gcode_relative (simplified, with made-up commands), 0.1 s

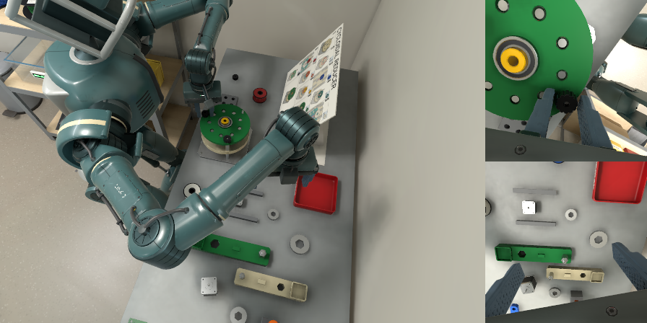R 464 -322 263, -1 0 -100, 100 -2 -1, 110. L 284 12 128, 0 0 -100, -100 -1 0, 30. Base. Camera 330 -622 883, 7 50 -86, 100 -8 3

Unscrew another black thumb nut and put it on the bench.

T2 G91 G1 X0.3 Y0.2 Z-0.2 A0.0 B0.0 C0.0 S19.3
